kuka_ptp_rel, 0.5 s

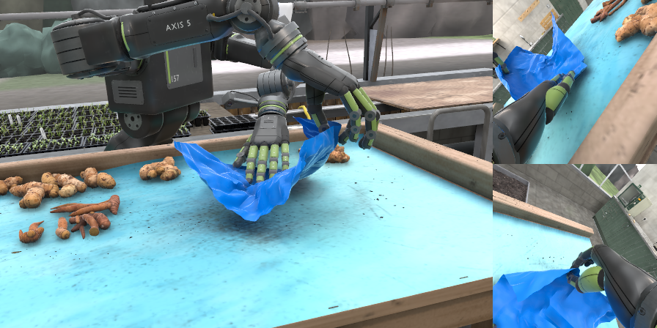R joints 96 52 -87 68 88 -59 4, 642 -357 1011, 5 2 -100, 97 22 5, 15, tips 22 45 122, 21 59 123, 4 91 125, -12 96 121, -25 78 108. L joints 79 -3 -92 77 68 -42 14, 452 -232 872, 6 -14 -99, -32 93 -15, 30, tips 55 -104 74, 26 -142 98, 4 -155 100, -18 -144 99, -39 -123 85. Torso joints 376. Camera 843 -971 1181, -48 82 -31, 87 49 -5

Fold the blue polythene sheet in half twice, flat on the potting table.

R: PTP_REL {A1 -4.40, A2 -11.00, A3 -2.17, A4 -17.68, A5 4.03, A6 0.24, A7 -7.71}
R: GRIP(0.0)
R: SET_index({index_x 0.0, index_y -1.4, index_z -0.1})
L: PTP_REL {A1 -0.12, A2 -0.04, A3 0.04, A4 0.01, A5 -0.20, A6 -0.05, A7 0.06}
L: GRIP(28.9)
